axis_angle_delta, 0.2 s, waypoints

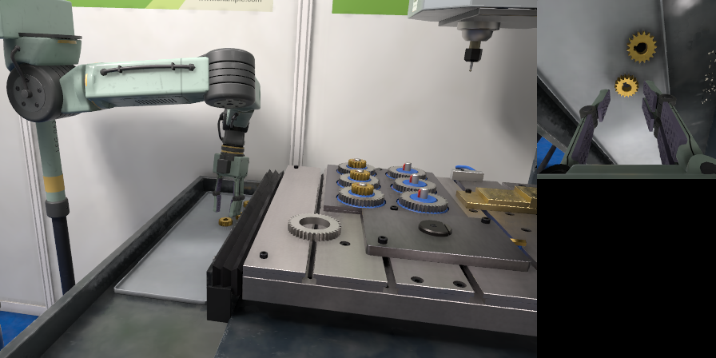R 507 295 693, -6 -18 -98, 95 -31 0, 47. Base. Camera 774 -747 1111, -14 95 -29, 99 16 4

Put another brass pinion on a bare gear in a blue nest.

position: 0.1 0.0 -0.7
base: 0.0 0.0 0.0
